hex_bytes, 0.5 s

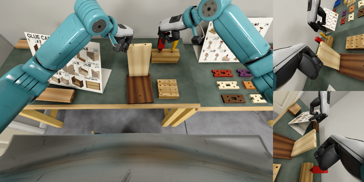R 127 369 449, 2 98 21, -89 -7 45, 0, tips 21 44 80, 18 48 124, 6 43 74. L -49 374 403, -7 99 8, -63 3 -78, 0, tips 21 -44 80, 18 -45 124, 6 -44 74. Base. Head 0 62. Camera 1473, 0 88 47, 100 0 0

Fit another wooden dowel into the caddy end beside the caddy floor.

8F66469C682C5A967CFFF8008008008008008008008008008CD876AD476052E6DEFFF800800800800800800800800800800800800800800
